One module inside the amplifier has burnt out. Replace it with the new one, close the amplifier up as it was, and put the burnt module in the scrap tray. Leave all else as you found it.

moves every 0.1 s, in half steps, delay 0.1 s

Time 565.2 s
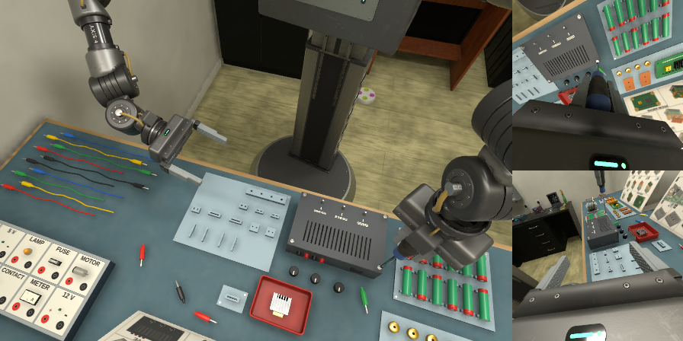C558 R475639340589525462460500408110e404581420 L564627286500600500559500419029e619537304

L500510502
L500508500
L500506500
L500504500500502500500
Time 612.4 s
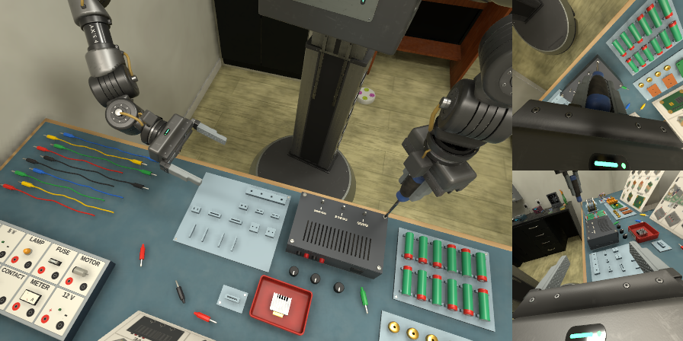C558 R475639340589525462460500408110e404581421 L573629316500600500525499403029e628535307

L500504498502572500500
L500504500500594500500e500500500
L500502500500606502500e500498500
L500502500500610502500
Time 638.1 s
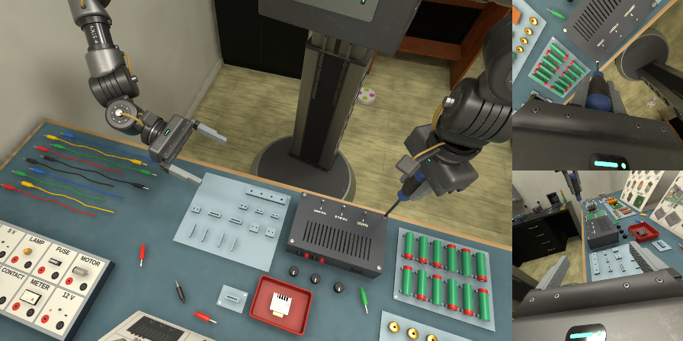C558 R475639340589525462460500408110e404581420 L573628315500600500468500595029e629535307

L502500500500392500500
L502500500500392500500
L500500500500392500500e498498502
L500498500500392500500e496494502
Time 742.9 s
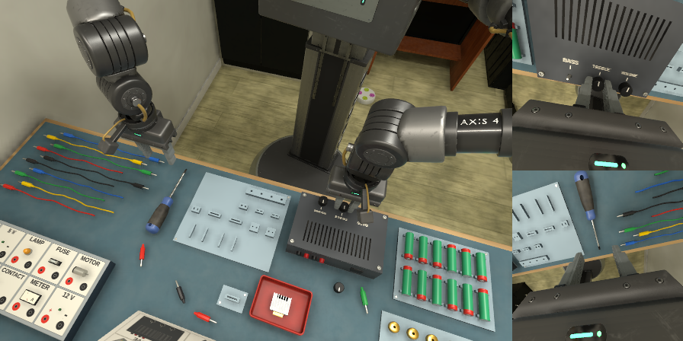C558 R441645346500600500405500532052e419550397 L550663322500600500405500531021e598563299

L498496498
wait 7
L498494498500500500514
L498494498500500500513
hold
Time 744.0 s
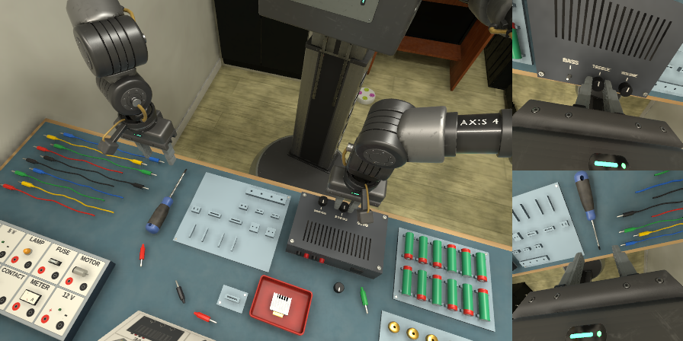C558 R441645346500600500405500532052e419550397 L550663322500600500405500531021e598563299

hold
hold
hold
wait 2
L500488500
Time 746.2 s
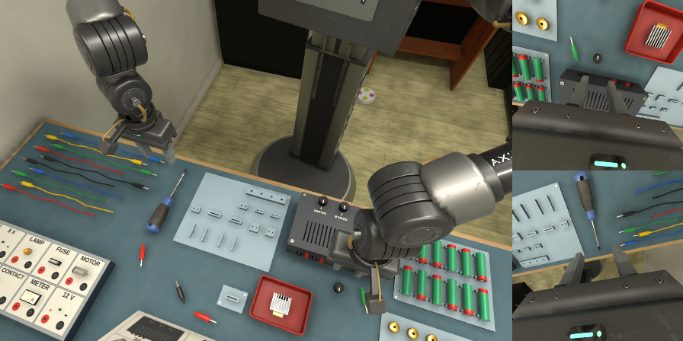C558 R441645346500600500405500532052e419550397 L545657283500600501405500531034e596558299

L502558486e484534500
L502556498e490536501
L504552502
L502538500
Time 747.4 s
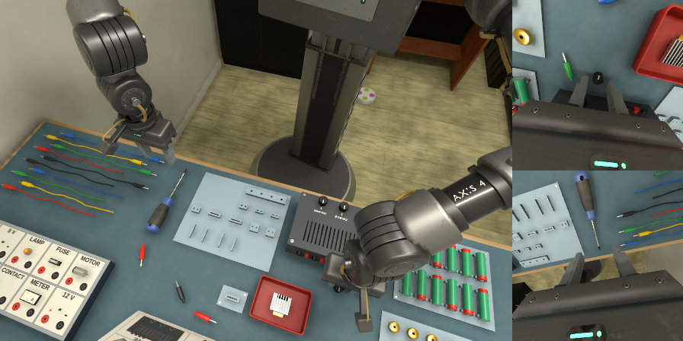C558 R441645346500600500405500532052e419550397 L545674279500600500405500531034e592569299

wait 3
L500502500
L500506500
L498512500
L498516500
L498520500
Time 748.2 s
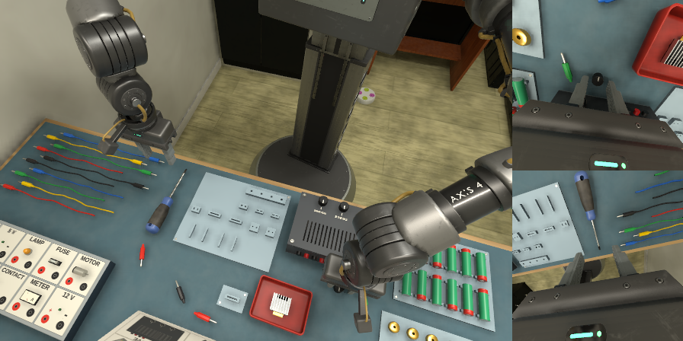C558 R441645346500600500405500532052e419550397 L545675279500600500405500531034e591570299

L500520502
L502516502
L502512502
L502508500
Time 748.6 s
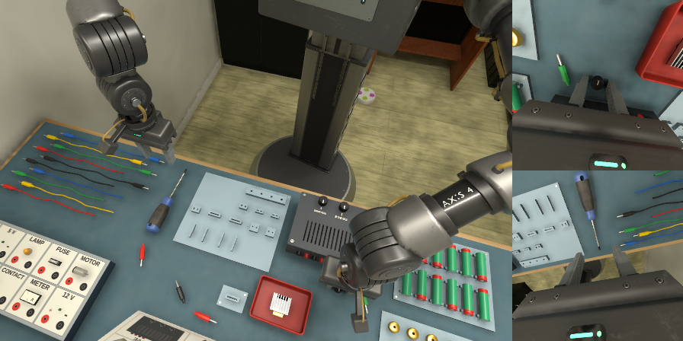C558 R441645346500600500405500532052e419550397 L545679279500600500405500531034e590573300

L500506500
hold
hold
hold
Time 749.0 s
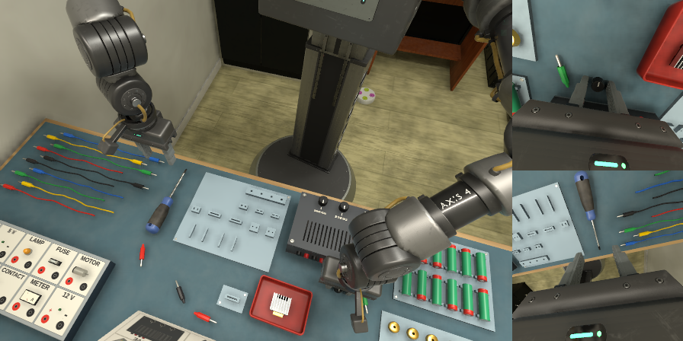C558 R441645346500600500405500532052e419550397 L545680279500600500405500531034e590574300

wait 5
L500498500500500500496
L500496500500500500466
L500496500
hold
L500498500
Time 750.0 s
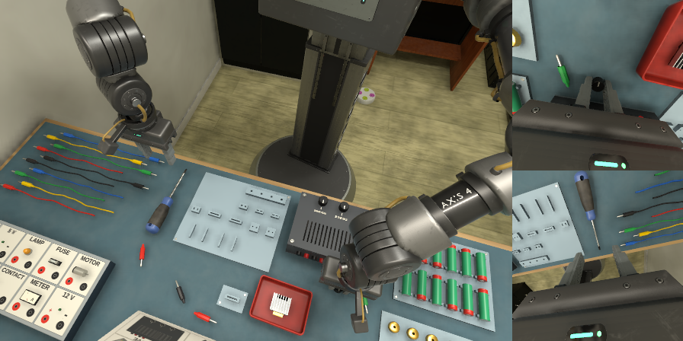C558 R441645346500600500405500532052e419550397 L545679279500600500405500531021e590573300

hold
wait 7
L502488500
L502474500
L502454500
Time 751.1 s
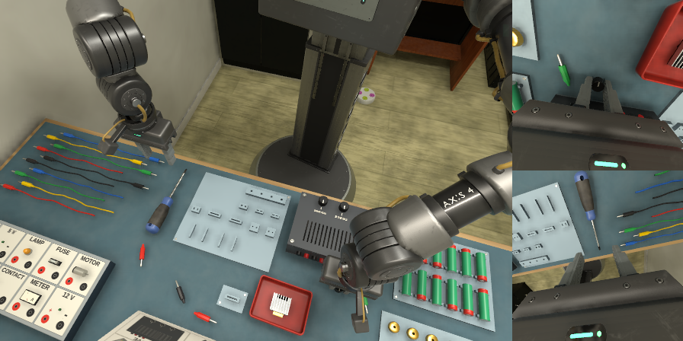C558 R441645346500600500405500532052e419550397 L545678279500600500405500531021e590573300

L502442500
L500436500
L498440502
L499440506
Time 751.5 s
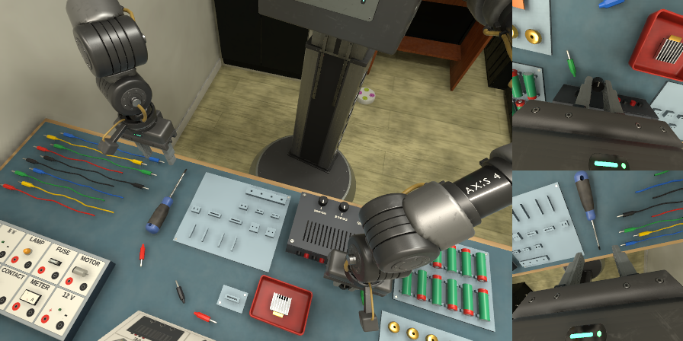C558 R441645346500600500405500532052e419550397 L545668279500600500405500531021e593566299

L505446511e514456500
L511456524
L516474538
L520490551
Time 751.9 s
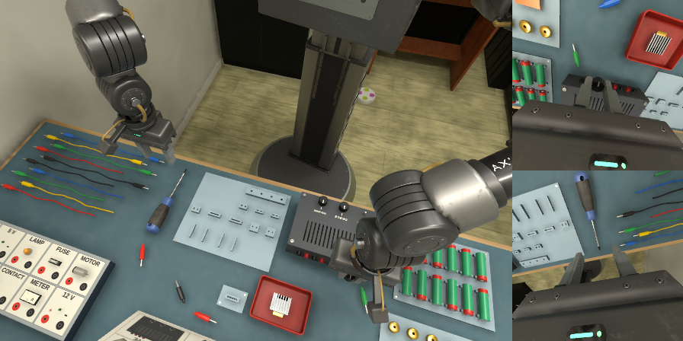C558 R441645346500600500405500532052e419549396 L546657282500600500405500531021e596558299

L522496553
L524498555
L523500557
L523500559
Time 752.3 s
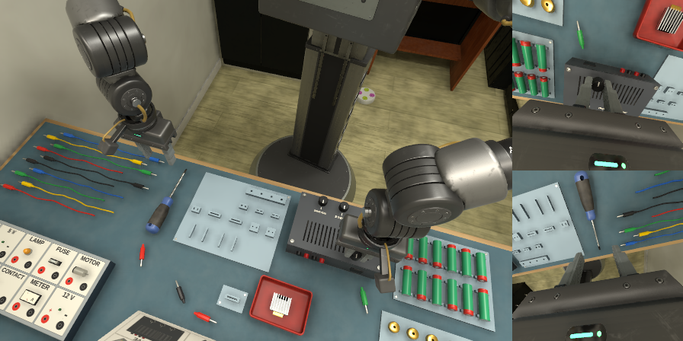C558 R441645346500600500405500532052e419550396 L551656293500600500405500531021e603557299

L525502561
L525504561
L527506564e516500502
L527502564
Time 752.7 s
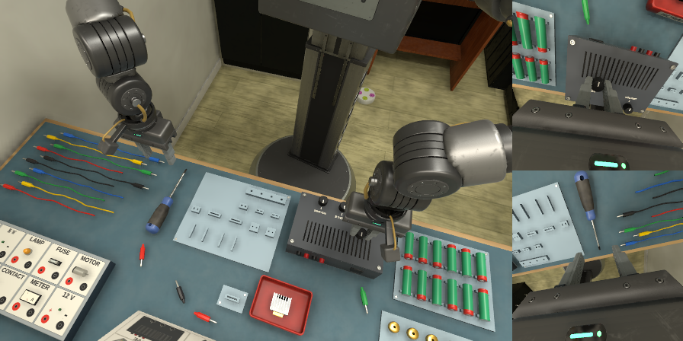C558 R441645346500600500405500532052e419550396 L556657305500600500405500531021e608557299

L527498562
L524498553
L519502541
L512510522
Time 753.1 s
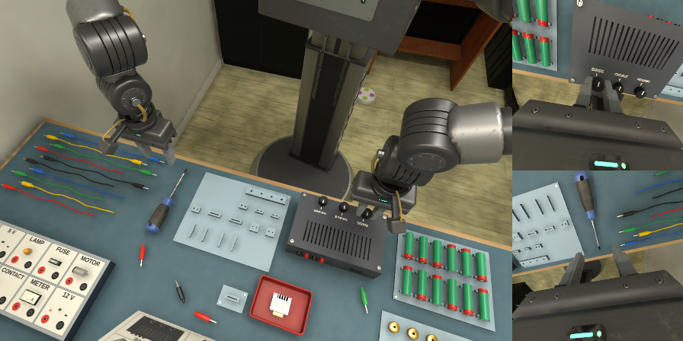C558 R441645346500600500405500532052e419550397 L561657316500600500405500531021e611557299

L505514509
L500512500
hold
hold
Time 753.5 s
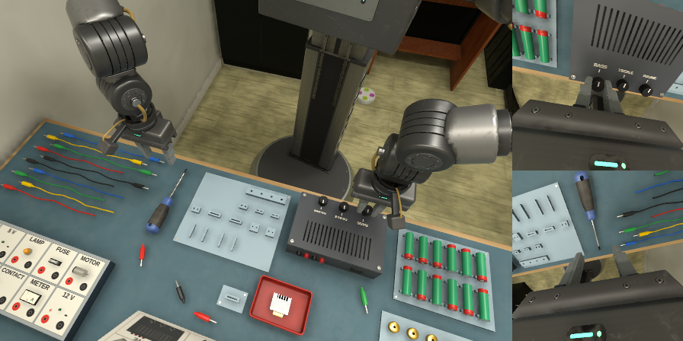C558 R441645346500600500405500532052e419550397 L562659318500600500405500531021e611559299

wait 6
L502500500
L502502500
L502504500
hold
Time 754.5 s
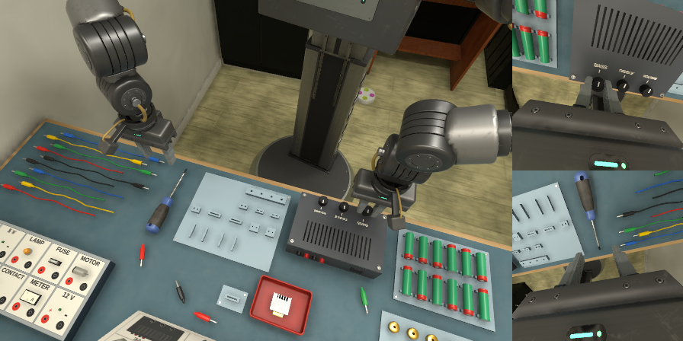C558 R441645346500600500405500532052e419550397 L562659318500600500405500531021e612559299

L500502502
L500502502
hold
hold
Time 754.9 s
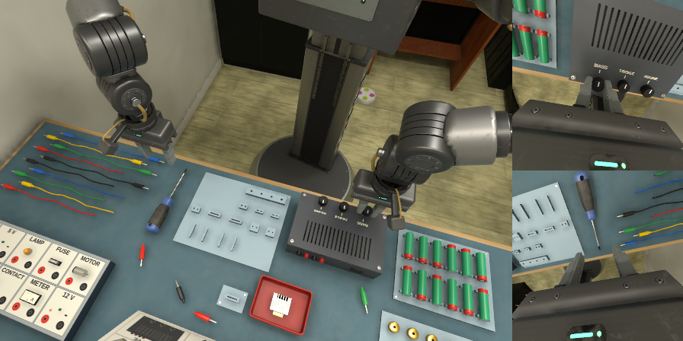C558 R441645346500600500405500532052e419550397 L562660318500600500405500531021e612560299

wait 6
L502500500
hold
L502502500
L502504500
L500506500
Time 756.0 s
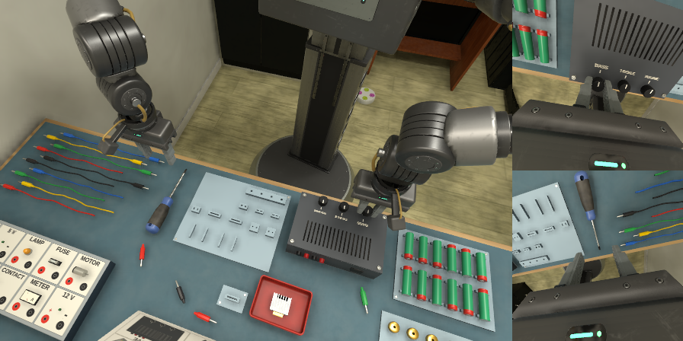C558 R441645346500600500405500532052e419550397 L562660318500600500405500531021e612560299

L500506500
hold
hold
hold
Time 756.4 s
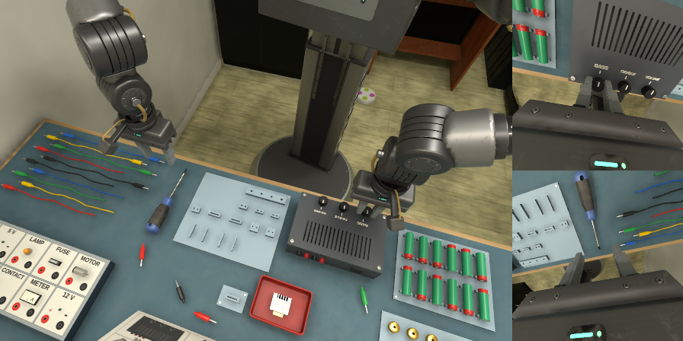C558 R441645346500600500405500532052e419550397 L562661318500600500405499531021e612561299

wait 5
L500504498
L500508498
L500510498
L502510498
L502510498
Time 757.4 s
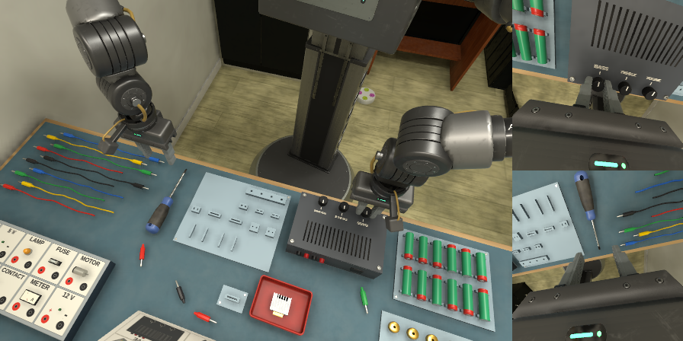C558 R441645346500600500405500532052e419550397 L562662318500600501405500531021e612562299

L502510496
L502508498
L502508496
hold
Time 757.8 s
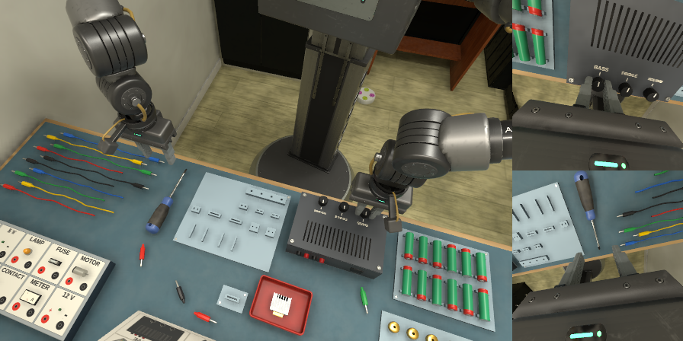C558 R441645346500600500405500532052e419550397 L562663318500600500405500531021e611563299

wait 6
L502506498
L502502498
L502500498
L502498498
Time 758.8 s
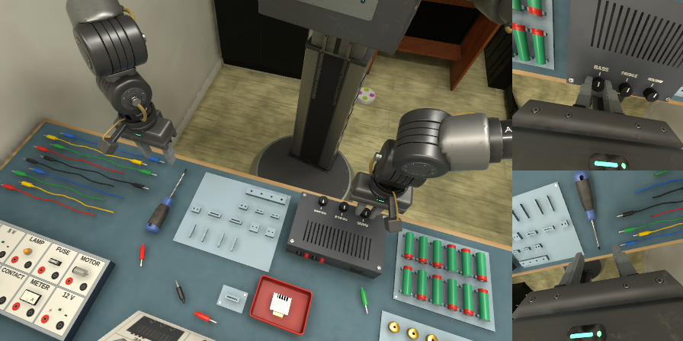C558 R441645346500600500405500532052e419550397 L562663318500600500405500531021e611563299

hold
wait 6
L502498498498500500514
L502498498498500500513
hold
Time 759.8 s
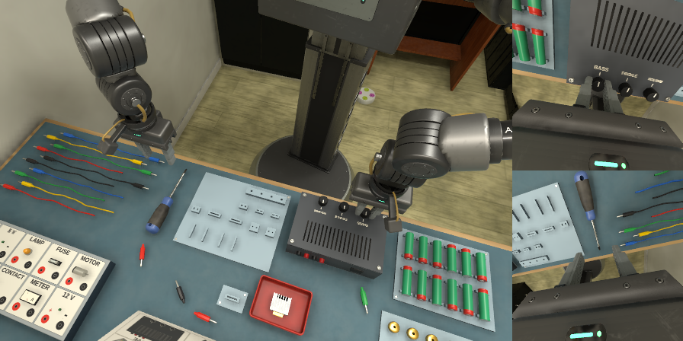C558 R441645346500600500405500532052e419550397 L562663318500600500405500531022e611563299

hold
hold
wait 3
L502486500
L502470500
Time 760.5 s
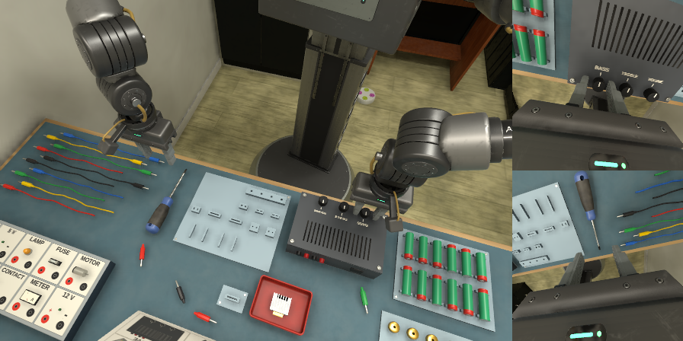C558 R441645346500600500405500532052e419550397 L563663318500600500405500531034e611562299

L504452500
L508444501500500500505e513452506
L517442496
L525450489502500500513
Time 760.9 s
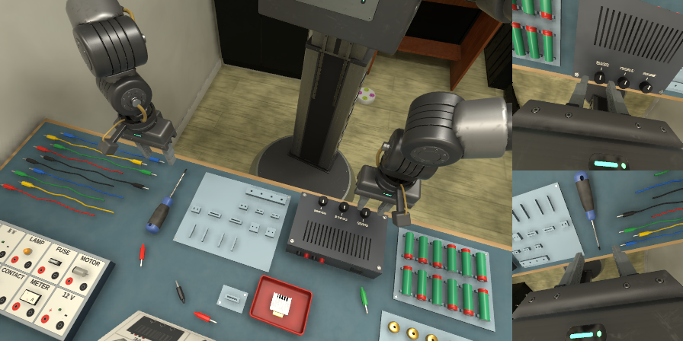C558 R441645346500600500405500532052e419550397 L563655318500600499405500531034e614556300

L539462480
L549470476500500500521
L555472476
L555472478500500498513
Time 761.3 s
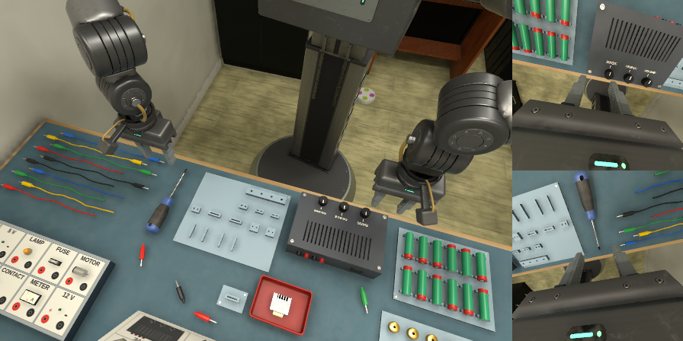C558 R441645346500600500405500532052e419550397 L569647315499600500405499531042e624550302

L557474481
L557476479500500500505
L551480480
L543486481e544492521
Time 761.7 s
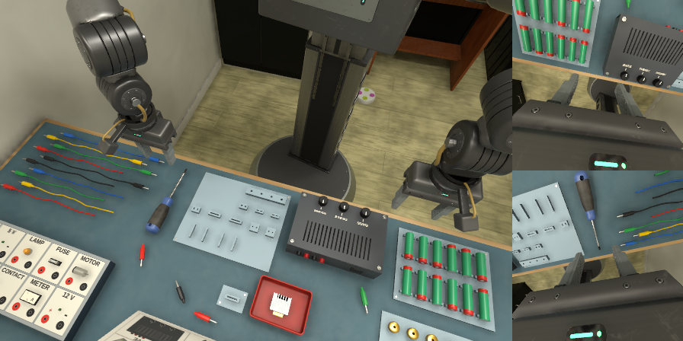C558 R441645346500600500405500532052e419550397 L581641310500600500405500531067e637549307

L532488484
L524490489
L513494493
L506498499500500498506
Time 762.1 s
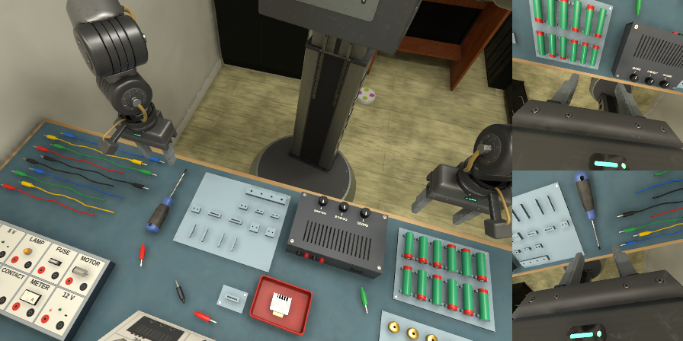C558 R441645346500600500405500532052e419550397 L588639307499600500405499531067e645548310

hold
hold
L500500500500500500496
hold
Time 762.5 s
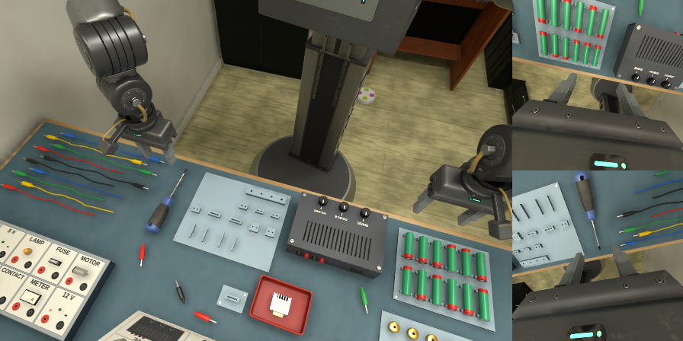C558 R441645346500600500405500532052e419550397 L589638306500600500405500531073e645547310

hold
hold
hold
hold
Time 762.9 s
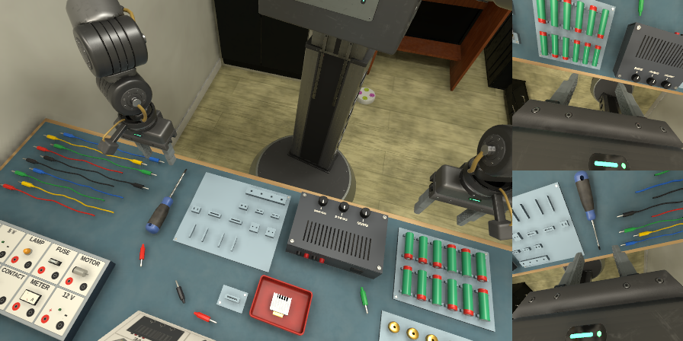C558 R441645346500600500405500532052e419550397 L589638306500600500405500531069e645548311

hold
hold
hold
hold
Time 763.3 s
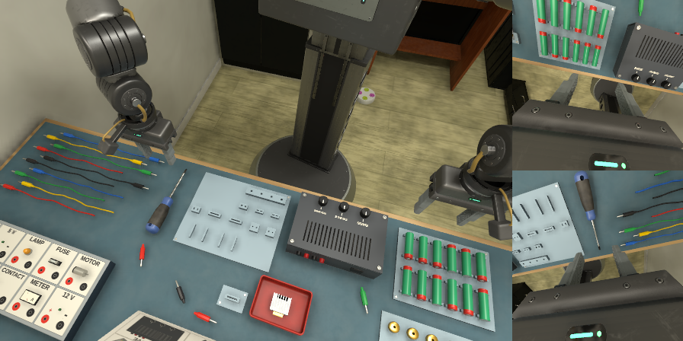C558 R441645346500600500405500532052e419550397 L589638306500600500405500531069e645548311

hold
hold
hold
hold
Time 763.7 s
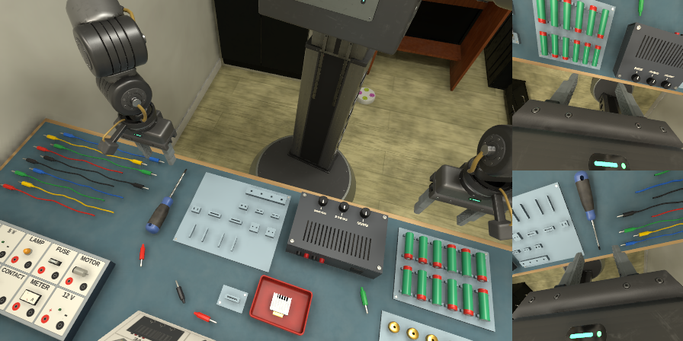C558 R441645346500600500405500532052e419550397 L589638306500600500405500531069e645548311

done
